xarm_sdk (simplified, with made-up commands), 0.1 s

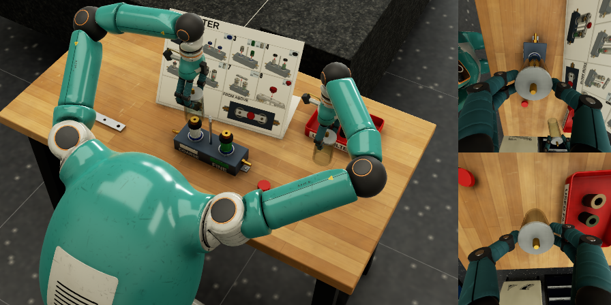R 513 -292 967, 0 0 -100, 100 0 0, 46, tips 0 -31 145, 12 31 146, -12 33 147. L 396 58 1060, 0 0 -100, 100 0 0, 46, tips 0 32 145, 12 -32 146, -12 -31 146. Base. Camera -653 -660 2337, 55 32 -77, 50 -86 0
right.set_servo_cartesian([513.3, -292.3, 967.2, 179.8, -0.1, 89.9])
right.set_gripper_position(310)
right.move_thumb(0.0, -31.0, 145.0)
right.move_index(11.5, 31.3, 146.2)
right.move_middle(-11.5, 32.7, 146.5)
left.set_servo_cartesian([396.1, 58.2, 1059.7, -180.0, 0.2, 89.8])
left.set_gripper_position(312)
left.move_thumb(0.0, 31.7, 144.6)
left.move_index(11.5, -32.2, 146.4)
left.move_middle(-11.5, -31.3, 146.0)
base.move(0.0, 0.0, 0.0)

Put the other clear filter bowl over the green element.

right.set_servo_cartesian([513.7, -292.0, 977.7, 179.8, 0.0, 89.9])
right.set_gripper_position(211)
right.move_thumb(0.0, -2.4, 134.3)
right.move_index(11.5, 8.7, 139.5)
right.move_middle(-11.5, 7.1, 138.8)
left.set_servo_cartesian([396.2, 58.3, 1026.4, -180.0, 0.5, 89.8])
left.set_gripper_position(212)
left.move_thumb(0.0, 3.6, 135.5)
left.move_index(11.5, -8.1, 140.1)
left.move_middle(-11.5, -8.2, 140.0)
base.move(0.1, 0.0, 0.0)
